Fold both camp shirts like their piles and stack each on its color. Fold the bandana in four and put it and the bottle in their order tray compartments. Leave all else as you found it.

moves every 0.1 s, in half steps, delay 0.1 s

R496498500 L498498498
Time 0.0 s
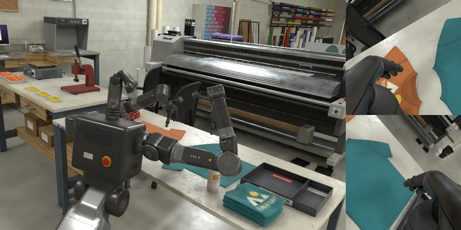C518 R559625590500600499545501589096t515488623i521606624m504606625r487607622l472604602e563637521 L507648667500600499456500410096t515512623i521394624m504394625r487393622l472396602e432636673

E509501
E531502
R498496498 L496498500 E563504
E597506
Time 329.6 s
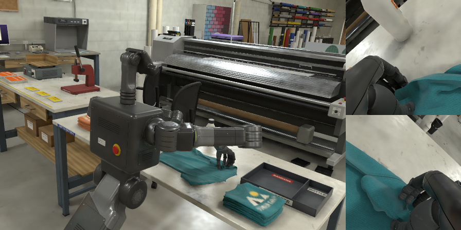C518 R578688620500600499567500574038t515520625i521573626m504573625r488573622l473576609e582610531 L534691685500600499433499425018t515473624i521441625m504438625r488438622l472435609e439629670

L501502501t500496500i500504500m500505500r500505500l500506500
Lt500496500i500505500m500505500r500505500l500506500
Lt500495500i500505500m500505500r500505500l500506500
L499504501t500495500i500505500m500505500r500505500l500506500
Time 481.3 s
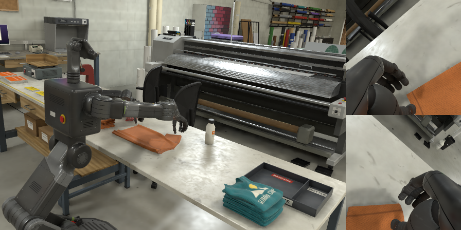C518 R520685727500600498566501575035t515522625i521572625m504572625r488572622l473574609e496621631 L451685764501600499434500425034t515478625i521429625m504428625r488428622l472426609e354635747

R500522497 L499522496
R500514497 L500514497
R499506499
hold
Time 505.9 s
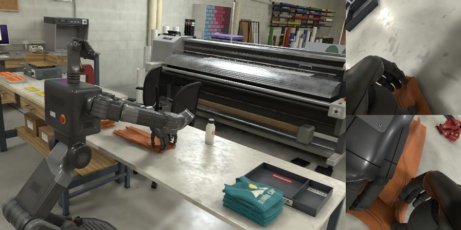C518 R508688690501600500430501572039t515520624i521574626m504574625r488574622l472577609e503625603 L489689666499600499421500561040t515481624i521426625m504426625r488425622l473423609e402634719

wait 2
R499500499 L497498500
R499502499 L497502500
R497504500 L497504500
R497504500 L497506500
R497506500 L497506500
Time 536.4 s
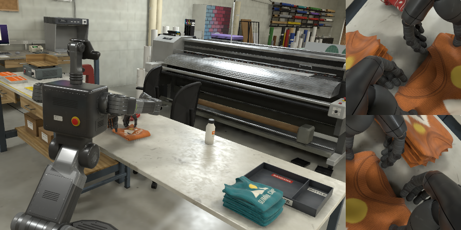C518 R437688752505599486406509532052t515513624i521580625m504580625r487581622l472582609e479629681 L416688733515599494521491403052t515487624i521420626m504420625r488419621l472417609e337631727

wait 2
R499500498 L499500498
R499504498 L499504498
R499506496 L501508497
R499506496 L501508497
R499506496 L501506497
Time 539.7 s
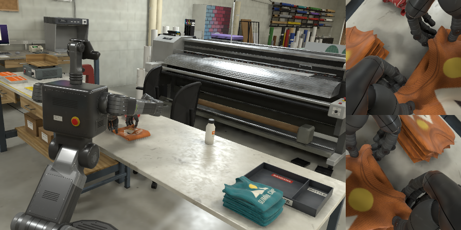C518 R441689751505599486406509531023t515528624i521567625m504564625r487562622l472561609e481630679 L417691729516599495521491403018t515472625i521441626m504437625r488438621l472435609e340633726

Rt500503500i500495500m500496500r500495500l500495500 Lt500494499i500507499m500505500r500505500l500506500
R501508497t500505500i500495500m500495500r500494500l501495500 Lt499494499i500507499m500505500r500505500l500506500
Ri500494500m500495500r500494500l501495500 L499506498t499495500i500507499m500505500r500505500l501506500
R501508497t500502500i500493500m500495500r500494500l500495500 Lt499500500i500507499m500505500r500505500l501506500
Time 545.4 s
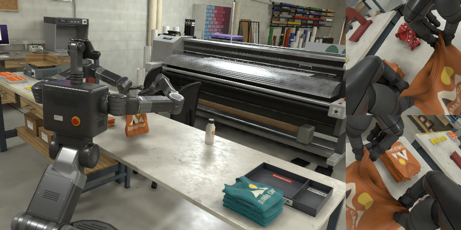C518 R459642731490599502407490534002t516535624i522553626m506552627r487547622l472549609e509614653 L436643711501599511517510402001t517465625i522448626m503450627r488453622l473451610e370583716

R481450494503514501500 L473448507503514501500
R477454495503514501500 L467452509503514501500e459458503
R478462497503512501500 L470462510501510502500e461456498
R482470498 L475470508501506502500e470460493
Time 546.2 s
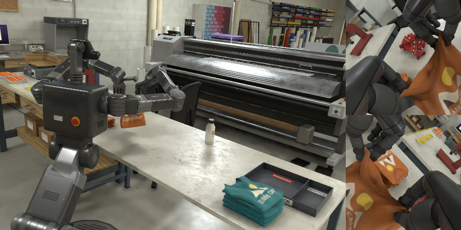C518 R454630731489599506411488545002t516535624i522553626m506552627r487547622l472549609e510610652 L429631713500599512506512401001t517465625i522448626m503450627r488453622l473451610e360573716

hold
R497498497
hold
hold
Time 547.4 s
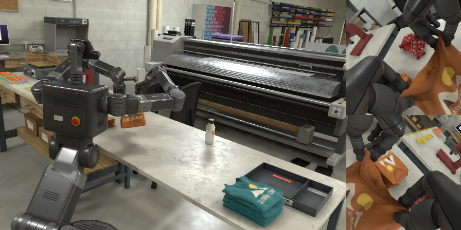C518 R454631730489599505411488545002t516535624i522553626m506552627r487547622l472549609e510610652 L429631713500599512506512401001t517465625i522448626m503450627r488453622l473451610e360573716

hold
hold
hold
hold
hold
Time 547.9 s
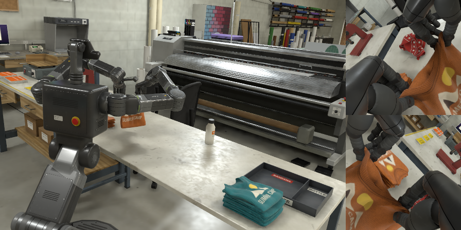C518 R454631730489599505411488545002t516535624i522553626m506552627r487547622l472549609e510610652 L429631713500599512506512401001t517465625i522448626m503450627r488453622l473451610e360573716

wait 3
R492496501500504500500 L491496503500504500500e487492500
R486494503500508500500 L480494509499508498500e473484501
R476492504500512500500 L466492518499512498500e453474504
R468490507500516500500 L455490524500516500500e437480509
R462490507500520500500 L448492528500520500500e427492514
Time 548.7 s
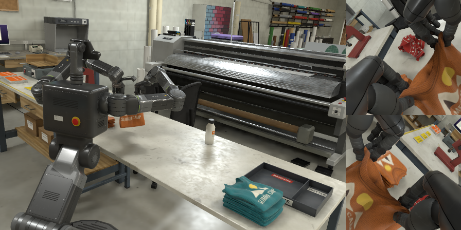C518 R452630731489599506414488550002t516535624i522553626m506552627r487547622l472549609e510609652 L425631716501599512501512401001t517465625i522448626m503450627r488453622l473451610e352569716

R458490508500522500500 L446494527500522500500
R458486508502522499500 L448490528500522500500
R458488506502522499500 L450490528500522500500
R457488504500522500500 L450492526500522500500
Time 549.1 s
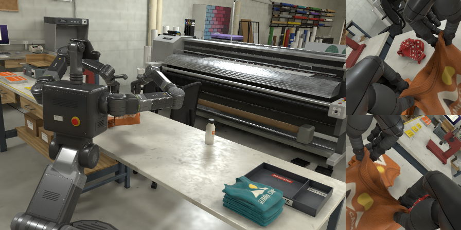C518 R444628733490599508422488561002t515535624i522553626m506552627r487547622l472549609e509606654 L416629721503599512486512402001t518465625i522448626m503450627r488453622l473451610e337570720

R456488502501522502500 L448494526500522500500
R456490502500522500500 L446492527500522500500e410530508
R457492504500522500500e488478515 L446490529499522498500e408530504
R455492505500522500500 L448492528501522497500e411530499
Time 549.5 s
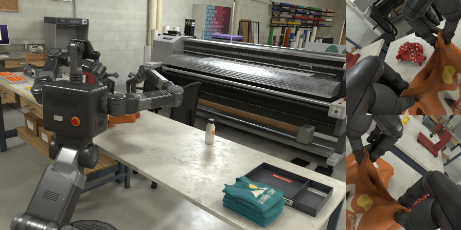C518 R436627734491599509432488572002t515535624i522552626m506552627r487547622l472549609e507603657 L406628726504599511472512405001t518465625i522448626m503450627r488453622l473451610e320575721

R457490504502522499500 L450492528502522499500e415524491
R456496502500522500500 L451500525500522500500e418530488
R456494502500522500500 L453496524500522500500
R456492502500522500500 L455494524500522500500
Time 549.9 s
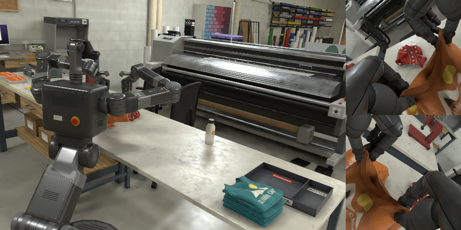C518 R428626735492599510443487581002t514535624i522552626m506552627r487547622l472549609e503599661 L397628732507599511458512410001t518465625i522448626m503451627r488453622l473451610e304580719

R456496500500522500500 L455496522500522500500
R456498500500522500500 L457498521500522500500
R453498499500522500500 L457498521500522500500
R453498497500522500500 L455498522498522501500
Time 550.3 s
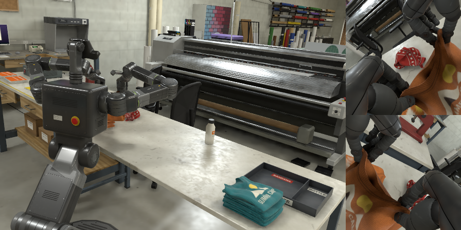C518 R420626736494599511456488589002t514535624i522552626m506553627r487547622l472549609e498596666 L389627736508599510446513417001t519465625i522448626m503451626r488453622l473451610e290586714

R454498497500522500500e464474531 L455498522498522501500
R454498495500522500500 L457498521500522500500
R452496495500522500500 L458498521500520500500
R451500493498522501500 L458498519500522500500
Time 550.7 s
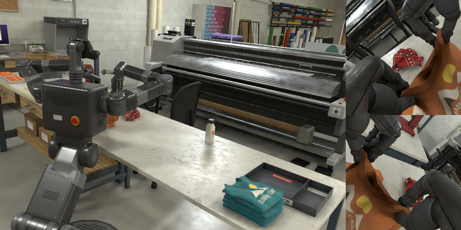C518 R411625735495599511469488594002t513535624i522552626m506553628r487547622l472549609e491591672 L380627741509599508434512426000t519465625i522448626m503451626r488453622l473451610e280591709

R452498495498522501500 L458498519498522501500
R454498495498522501500 L458498519498522501500
R451498493500522500500 L459496516500522500500
R451500493500522500500 L459496516500522500500
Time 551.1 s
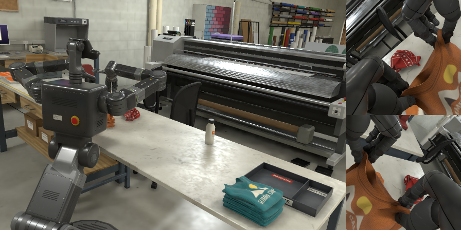C518 R401626735497599511483489598002t513535624i522551626m506553628r487547622l472549609e481588679 L372627745510599505424511436000t519465625i522448626m503451626r488453622l473451610e274595703

R449498494500522500500e436476528 L459496516500522500500
R450498496498522501500 L460498518498522501500e481514481
R449498494498522501500 L460498518498522501500
R449494494500522500500 L462494517501522502500
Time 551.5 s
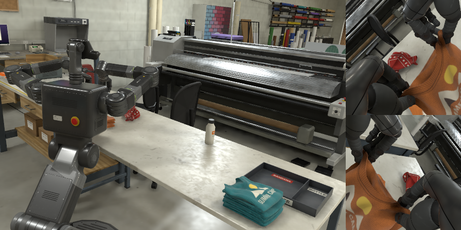C518 R392626734498599510498490599002t512535624i522551626m507553628r487547622l472549609e469584684 L364628748511599503416511447000t520465625i522448626m503451626r488453622l473451610e270598700

R451498492500522500500 L460498514501522502500
R451500492498520501500 L462498511499522503500
R449502492496520501500 L461502509497522503500
R449508492497518503500 L465508508497520503500
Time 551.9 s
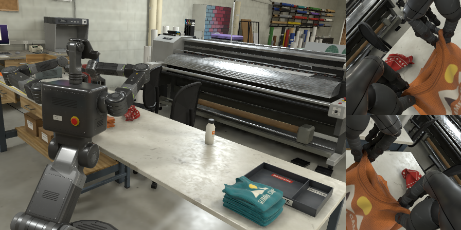C518 R382626733499600510512491599002t512535624i522551626m507553628r487547622l472549609e456582687 L356627751510599501409510460000t520465625i522448626m503452626r488453622l473451610e268600698

R452512491497518503500 L467512507497518503500
R461512492497514503500 L472512505497512503500
R474508492 L480508503497508503500
R487504494499504503500 L489502499499506503500
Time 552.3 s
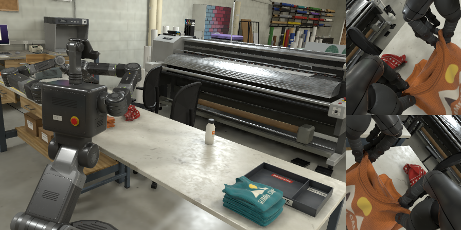C518 R373628732498600507523493597002t512535624i522551626m507553628r487547622l472549609e446583689 L350630753509600498405508469000t520465625i522448626m503452626r488453622l473451610e268601697

hold
R501498497
hold
hold
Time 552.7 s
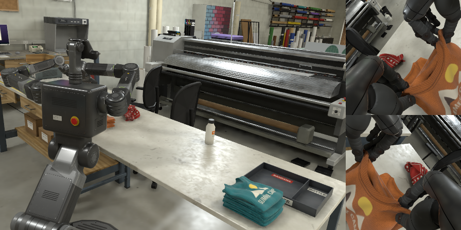C518 R372629732498600507524494597002t512535624i522551626m507553628r487547622l472549609e445584690 L349630753508600497404507471000t520465625i522448626m503452626r488453622l473451610e268601698

hold
hold
L501498497
hold
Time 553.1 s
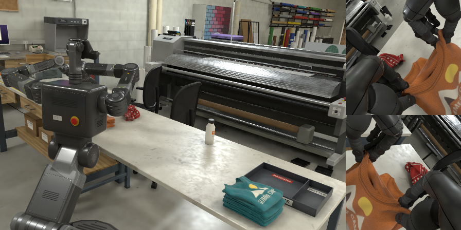C518 R372629732498600507524494597002t512535624i522551626m507553628r487547622l472549609e445584690 L349630753508600497404507471000t520465625i522448626m503452626r488453622l473451610e268601698

hold
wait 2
R508498504 L505498502
R512496511 L510500509
R519498519 L517500519
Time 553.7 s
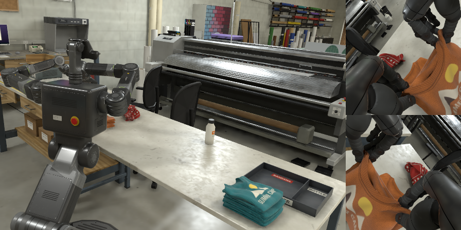C518 R372629733498600507524494597002t512535624i522551626m507553628r487547622l472549609e446584690 L349630753508600497404507471000t520465625i522448626m503452626r488453622l473451610e268601698

R523500524498500501500 L521500524499498503500
R524502528e512500498 L524500526
R522502526498500501500 L523504524499498503500e522490522
R519510519497500503500 L518512521497500503500e522490520
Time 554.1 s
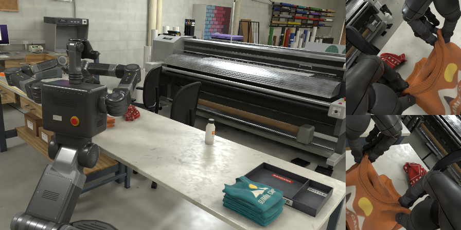C518 R376630738498600506524495597002t512535624i522551626m507553628r487547622l472549609e449584689 L353631758507600496405505471000t520465625i522448626m503452626r488453622l473451610e273600703

R515518514 L515518518497500503500
R517532511496500506500 L512530515496500506500
R515532514496500506500 L514532516498500505500
R518532515494500506500 L515532518496500506500
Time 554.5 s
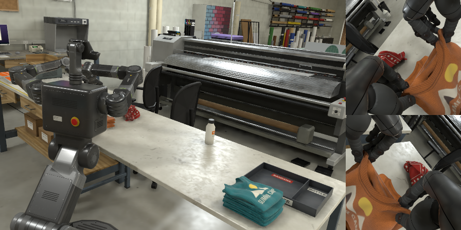C518 R379634741495600504524498597002t512535624i522551626m507553628r487547622l472549609e452589690 L355636762504600493405502470000t520465625i522448626m503452626r488453622l473451610e276600707

R518528517495500504500 L518528517496500506500
R522522520496500506500 L521524518494500506500
R524520519494500506500 L524522519496500506500
R526518521494500506500 L524522521494500506500
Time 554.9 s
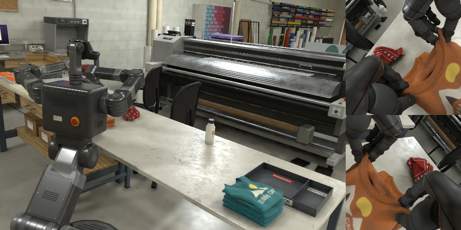C518 R382640745491600500524502597002t512535624i522551626m507553628r487547622l472549609e455593691 L359642766501599489405498470000t520465625i522448626m503452626r488453622l473451610e282600712

R526518521494500506500 L525520523496500506500
R526520521496500506500 L525522523496500506500
R524522521496500506500 L522522522496500506500
R522524522494500506500 L522524520494500506500
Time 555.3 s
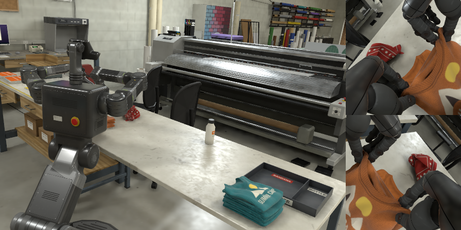C518 R386644749488599496524507597002t512535624i522551626m507553628r487547622l472549609e458597691 L363646770497599486405493470000t520465625i522448626m503452626r488453622l473451610e289601717

R522524520494500506500e508516499 L520524521494500506500
R519526519494500506500 L521526518494500506500
R518526517494500506500 L518524517494500506500
R518532515494500506500 L518530515494500506500
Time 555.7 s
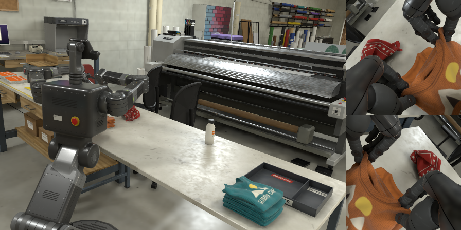C518 R390649754484598492523512596002t512535624i522551626m507553628r487547622l472549609e460601691 L367651775493598481405488471000t520465625i522448626m503452626r488453622l473451610e296602721

R518530515494500506500 L518528515494500508500
R517530513494500506500 L518530515494500508500
R517530513494500506500 L515530514494500508500
R514532510492500509500 L513532513494500506500
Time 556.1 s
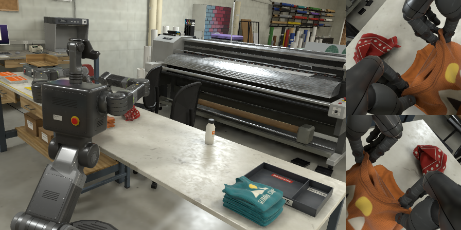C518 R393655757480597487523518596002t512535624i522551626m507553628r487547622l472549609e461606691 L369657778489597477406482471000t520465625i522448626m503452626r488453622l473451610e304604724

R512532511492500509500 L512534511494500506500
R511532509494500506500 L511534509494500506500
R511530509494500506500 L511530509496500508500
R510526505 L508524506496500506500
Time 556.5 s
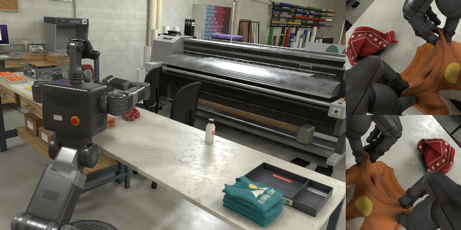C518 R395662760475595482522523595002t512535624i522551626m507553628r487547622l472549609e461611691 L371664780485595472407477472000t520465625i522448626m503452626r488453622l473451610e311607727

R507518502497500503500 L505516502498500505500
R504508499499500503500
hold
hold
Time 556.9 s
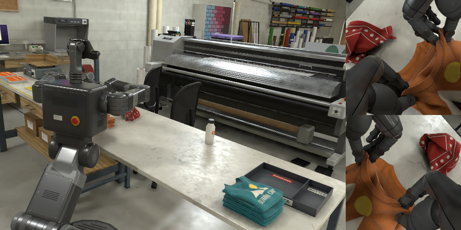C518 R396666760473594480521526594002t512535624i522550626m507553628r487547622l472549609e461613690 L372667781482594470407474473000t520465625i522448626m503452626r488453622l473451610e314608728

hold
R504504499 L503502501500502500500
R506510500 L505506502
R509514501 L508510504
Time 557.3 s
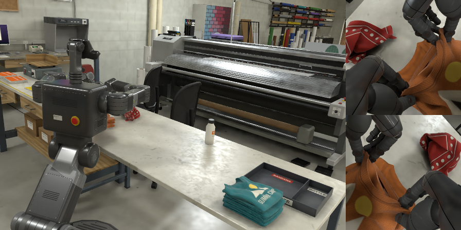C518 R396667761473594480521526594002t512535624i522551626m507553628r487547622l472549609e461614690 L372668781482594471407474474000t520465625i522448626m503452626r488453622l473451610e315609728

R509512501 L510508503
R506512500 L507508502
R504512499 L504508501
R504508499 L502506499
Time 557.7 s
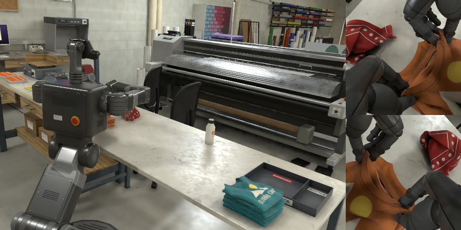C518 R397669761473594480521526594002t512535624i522551626m507553628r487547622l472549609e462615690 L374670782482594470407474474000t520465625i522448626m503452626r488453622l473451610e317610728

L502502499
hold
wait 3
Rt507530487i497482492m498487493r500502500l499502501 L501496497498500501500t499468485i497520491m502507495r499498500l499498500
Rt505513495i499501500m498500497r500508500l498510501 Lt497486494i499504498m501494499r499492500l498491501
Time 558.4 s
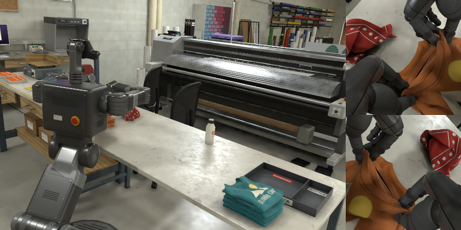C518 R397670761473594480521526594002t512535624i522551626m506553628r487548622l472549609e462616690 L374671783482594470407474474000t520465625i522448626m503452626r488453622l473450610e318611728

Rt504493500i499515501m499514498r499518500l499521501 Lt495507499i499486500m500483500r499482501l498480501
Rt503486500i499521499m501518498r500520500l501522500 Lt495515500i499481499m500479501r500480500l500479500
Rt502482501i499519498m500518499r501513499 Lt496518500i499481498m500484498r501487500l501487499
Rt500489501i499512498m500509500r501510499l502507499 Lt498511500i500489498m500490499r501490499l501493499
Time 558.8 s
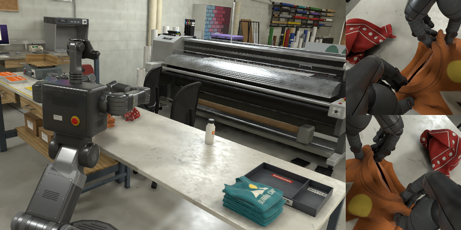C518 R397670761473594480521526594026t515526624i521567626m504568625r487567622l471571610e462616690 L374671783482594470407474474026t516474624i521432626m504433626r487434622l471430610e318611728

Rt500497500i500503499m500503500l501503499 Lt500503500i500497499l501496499
Ri500499500 Li500501501m500499501r500496500
Rt500501500m500499500
hold
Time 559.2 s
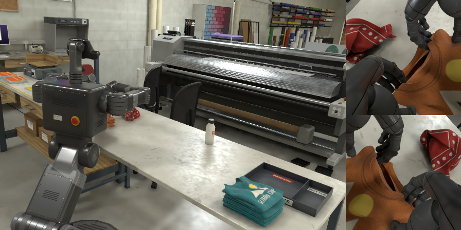C518 R397670761473594480521526594038t515520624i521574625m504574625r488574621l473575609e462616690 L374671783482594470407474474038t515480624i521426625m504427625r488427622l472425609e318611728

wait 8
R502496495 L502498495
Le503494501
Re499492503 L502496495
hold
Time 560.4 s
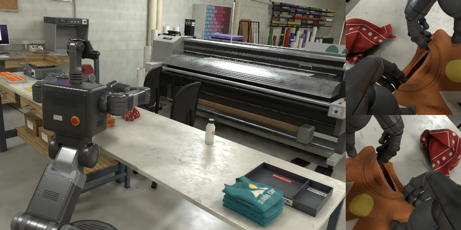C518 R397670761473594480521526594038t515521624i521573625m504573625r488574621l473575609e462615690 L374671782482594470407473474038t515480624i521427626m504427626r488426622l472425609e318610728

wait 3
L501498497
hold
R504498499 L504498499502500499500
R506498504501500497500 L506496500503500497500
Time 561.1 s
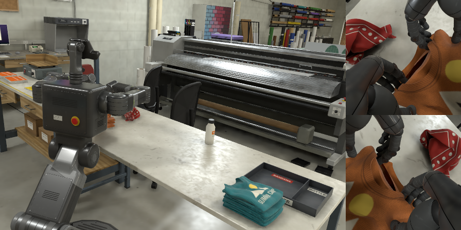C518 R397670761473594480521526594038t515521624i521573625m504573625r488574621l473575609e462614690 L374671782482594470407474474038t515480624i521427626m504427626r488426622l472425609e318609728

R510498509505500496500 L510496505505500496500
R513496514508500493500 L514496510508500493500
R517496519510500492500 L520498514510500492500
R520496523509500490500 L520498516511500490500
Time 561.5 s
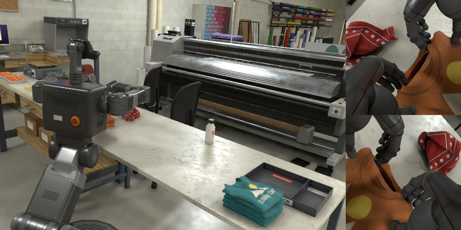C518 R399670764476596483522522595038t515520624i521573625m504573625r488574621l473575609e461614690 L376671784485595473406478473038t515480624i521427626m504427626r488426622l472425609e319610728

R522496522511500490500 L522496520511500490500
R524494521511500490500 L522494522511500490500
R522488520511500490500 L524488519511500490500
R519478519509500490500 L520480516509500490500
